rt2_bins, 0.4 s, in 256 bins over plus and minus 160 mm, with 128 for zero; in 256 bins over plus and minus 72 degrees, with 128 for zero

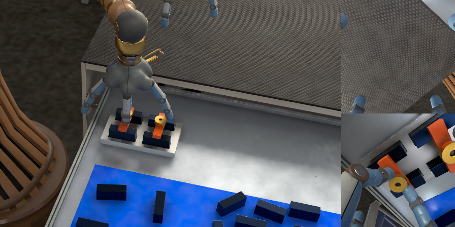R 641 -198 80, 0 -1 -100, 32 -95 1, 26, tips 0 -22 179, 116 0 177, 0 24 179, -116 0 177. L 671 94 276, 0 0 -100, 0 -100 0, 195, tips 0 110 179, 110 0 179, 0 -110 179, -110 0 179. Camera 1051 -1281 1147, -19 71 -68, 94 33 8

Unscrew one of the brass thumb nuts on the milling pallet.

0 128 127 127 128 128 128 214 129 118 132 128 128 128 125 140 133 128 128 128 128 128 128 128 128 128 0 128 128 128 128 128 128 128 128 128 128 128 128
